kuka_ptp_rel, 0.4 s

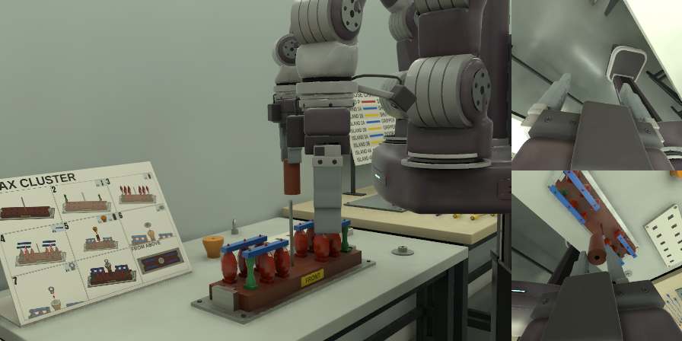R joints -16 -5 27 121 1 37 -9, 316 -114 1107, 0 1 -100, 40 -92 -1, 35. L joints 51 -4 33 115 1 37 -52, 239 409 1093, 1 -1 -100, 0 -100 1, 94. Torso joints 809. Base. Camera 238 1040 1222, 13 -98 -12, -99 -13 -3

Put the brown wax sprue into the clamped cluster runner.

R: PTP_REL {A1 3.00, A2 0.40, A3 0.50, A4 0.08, A5 -0.63, A6 -0.85, A7 -0.56}
R: GRIP(24.8)
